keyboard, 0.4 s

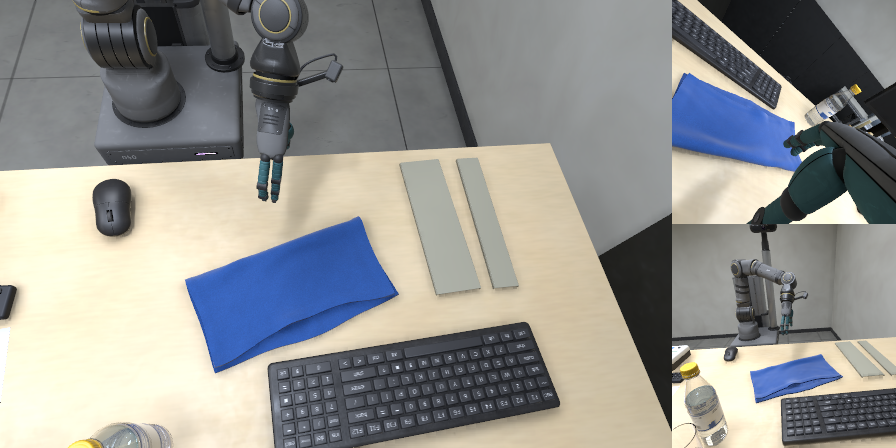R -49 545 364, 0 100 -1, -17 0 -98, 81, tips 13 -10 103, 18 89 104, 3 90 105. Camera 1537, 7 89 45, 100 -7 0

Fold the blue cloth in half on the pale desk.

> w1
